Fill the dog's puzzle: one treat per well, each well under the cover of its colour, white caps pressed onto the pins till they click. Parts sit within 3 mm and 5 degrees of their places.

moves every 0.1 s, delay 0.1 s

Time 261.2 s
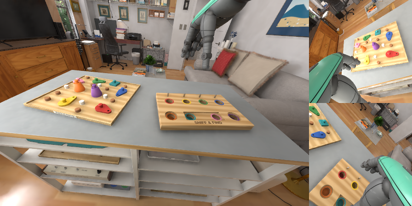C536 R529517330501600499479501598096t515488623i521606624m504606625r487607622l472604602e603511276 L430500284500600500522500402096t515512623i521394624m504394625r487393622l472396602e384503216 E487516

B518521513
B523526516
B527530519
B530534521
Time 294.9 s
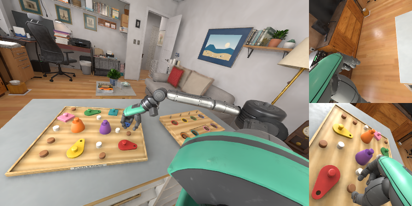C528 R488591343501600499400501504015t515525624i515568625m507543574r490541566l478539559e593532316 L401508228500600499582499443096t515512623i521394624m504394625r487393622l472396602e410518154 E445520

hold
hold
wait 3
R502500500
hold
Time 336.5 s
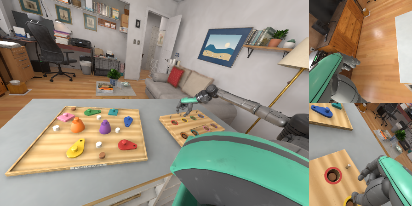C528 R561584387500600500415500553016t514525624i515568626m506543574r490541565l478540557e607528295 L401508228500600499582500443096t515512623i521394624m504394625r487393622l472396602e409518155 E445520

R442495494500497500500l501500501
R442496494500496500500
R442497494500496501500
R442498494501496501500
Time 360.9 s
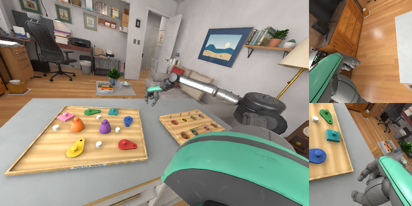C528 R506579391500600500412500547012t516527624i515567625m506543574r490540566l479539559e589528320 L402507228500600499582500443096t515512623i521394624m504394625r487393622l472396602e410518155 E445520

R448503490500486500500
R448504490500486500500
R448505489501485501500
R448506489501485501500
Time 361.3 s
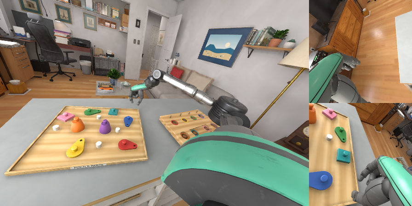C528 R486580387500600499405500530012t516527624i515567625m506543574r490540566l479539559e576540330 L402507228500600499582500443096t515512623i521394624m504394625r487393622l472396602e409518155 E445520

R451507490501487500500e447524517
R456509491500490500500
R466510492500493500500
R479511494500496501500
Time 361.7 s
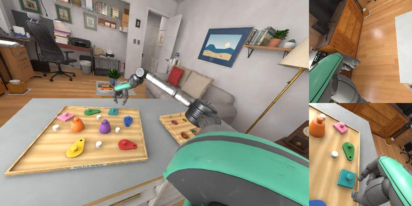C528 R465583383500600500400500510012t516527624i515567625m506543574r490540566l479539559e558549337 L402507228500600499582500443096t515512623i521394624m504394625r487393622l472396602e410518155 E445520

R490509497501498501500
hold
hold
hold
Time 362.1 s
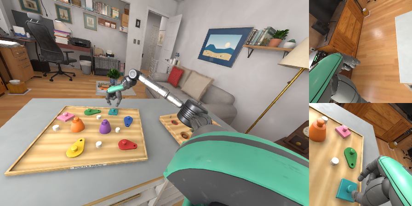C528 R456587381500600500400500504012t516527624i515567625m506543574r490540566l479539559e552551337 L402507228500600499582500443096t515512623i521394624m504394625r487393622l472396602e410518155 E445520

hold
hold
R502500499
hold
R502500499
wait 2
R501510498
R501520498
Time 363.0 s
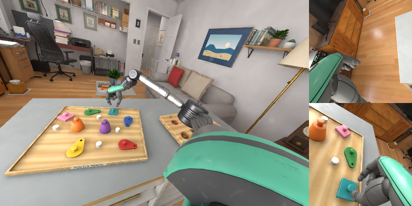C528 R456587381500600500400500504012t516527624i515567625m506543574r490540566l479539559e553551337 L402507228500600499582500443096t515512623i521394624m504394625r487393622l472396602e410518155 E445520

R502521498
R502515499
R501508499
hold
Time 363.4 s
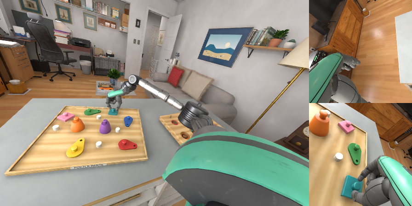C528 R457594381500600500400500504012t516527624i515567625m506543574r490540566l479539559e554553337 L402507228500600499582499443096t515512623i521394624m504394625r487393622l472396602e410518155 E445520

hold
hold
Rt499505500i500495500
hold
Rt500505500i501495500
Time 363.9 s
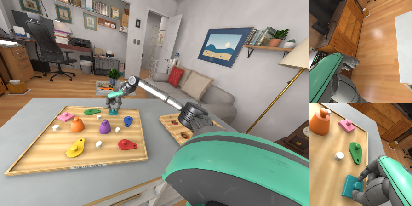C528 R456595381500600500400500504009t515530624i515564626m506543574r490540566l479539559e553553337 L402507228500600499582500443096t515512623i521394624m504394625r487393622l472396602e410518155 E445520

Rt500505500i501494500
Rt501504499i501496499
Rt501508497i501492497m500500497r500500498l500500498
Rt501510496i501490496r500500497
Rm500500497l501500497
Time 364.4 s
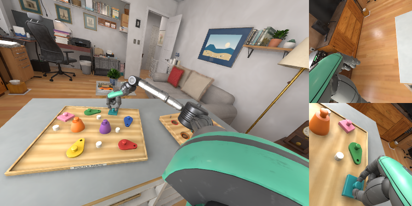C528 R456595381500600500400500504005t515532624i516561625m506544573r490540565l479539558e553553337 L402507228500600499582500443096t515512623i521394624m504394625r487393622l472396602e410518155 E445520

R502495499t501511497i502490497m500500497r500500497
R502486499m500500497r500500497l501501498
R510480497m500500497l500500498
R526479495500499500500i501490497m500500497r500500497l500500498
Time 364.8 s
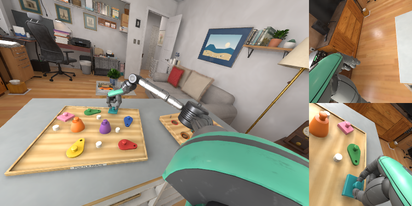C528 R457591381500600500400500504005t515532624i516561625m506544569r490540561l479540555e554553337 L402507228500600499582499443096t515512623i521394624m504394625r487393622l472396602e410518155 E445520

R542482493500497500500
R552487492500496500500m500500497r500501497l500501498
R555491491500495500500
R556494491500495500500m500500497l500501498
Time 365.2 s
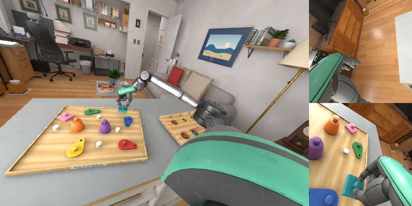C528 R474585378500600500400500500005t515532624i516561625m507544566r490540558l479540553e567546334 L402507228500600499582499443096t515512623i521394624m504394625r487393622l472396602e409518155 E445520

R557495490500495500500m500501498r500501498
R557496490499494500500
R558497491499494499500e524476479
R557498491499494499500r499502499l500501499e521482479
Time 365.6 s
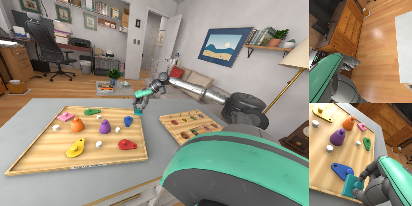C528 R497582375500600500400500493006t515532624i516561625m507545563r490541556l478541551e584531324 L402507228500600499582499443096t515512623i521394624m504394625r487393622l472396602e410518155 E445520

R557499491500494500500e519486479
R557500491500494500500
R557500490499494500500
R557500490499495500500
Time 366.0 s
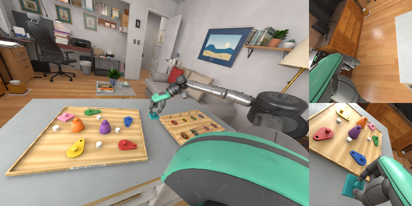C528 R517582372500600501401500486006t515532624i516561625m507545563r490543556l478542551e595523312 L401508228500600499582499443096t515512623i521394624m504394625r487393622l472396602e409518155 E445520

R558501491500495499500
R558502491500494499500
R557502491499494499500
R557502491499494500500
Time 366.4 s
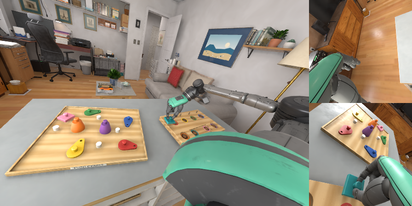C528 R543582368499600501403500477006t515532624i516561625m507545563r490543556l478542551e601520302 L401508228500600499582499443096t515512623i521394624m504394625r487393622l472396602e409518155 E445520

R557503491499494500500
R557504491500495499500
R554505492500495499500e502500495
R549506492500496499500e500499499
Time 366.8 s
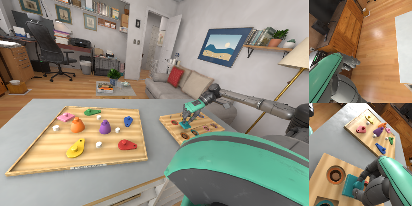C528 R563583365499600500404499471006t515532624i516561625m507545563r490543556l478542551e605520294 L401508228500600499582499443096t515512623i521394624m504394625r487393622l472396602e409518155 E445520

R539507494499497499500
R526508496
R514507498
hold
